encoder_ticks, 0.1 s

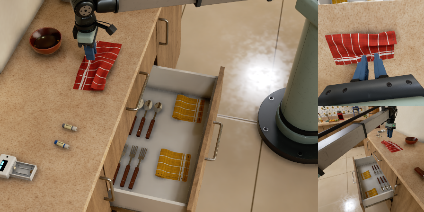R joints 11 99 259 259 1 -99 27, 1038 -181 530, 0 1 -100, 60 80 1, 19. Camera 1451 991 1770, -31 -54 -78, -86 51 -1
2167,3177,259,259,2054,917,2353,19

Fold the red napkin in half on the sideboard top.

2168,3173,262,262,2068,918,2246,16
